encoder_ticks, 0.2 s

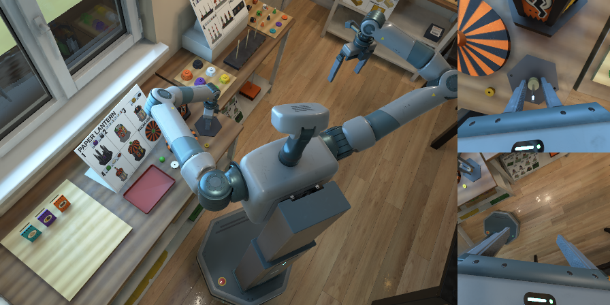R joints 13 111 12 120 -59 100 -147, 360 -484 475, 0 0 -100, 0 -100 0, 128. L joints 86 9 -119 82 -90 60 133, 611 12 19, 0 0 -100, 86 -52 -1, 40. Torso joints 740. Base. Camera -291 456 1490, 42 -28 -87, -41 -91 9
2197,3316,2182,3416,1380,3184,372,128,3026,2156,690,2981,1024,2730,3556,40,740,0,0,2048

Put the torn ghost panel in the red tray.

2198,3315,2181,3416,1380,3184,372,128,3061,2168,705,3015,1042,2753,3564,40,741,0,0,2048
